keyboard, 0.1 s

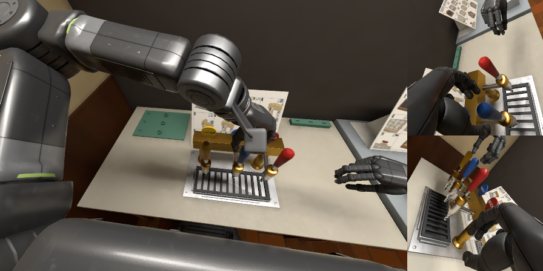R 411 398 128, -36 91 18, -82 -40 41, 26, tips 15 26 124, 24 67 126, 7 68 126, -10 40 66, -21 39 60. L 113 292 190, 1 100 -1, -95 1 -31, 50, tips 15 -14 124, 23 -79 125, 6 -79 125, -10 -40 66, -21 -39 59. Base. Head 7 52. Camera 621, 0 80 60, 100 0 0

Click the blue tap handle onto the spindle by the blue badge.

L> r4
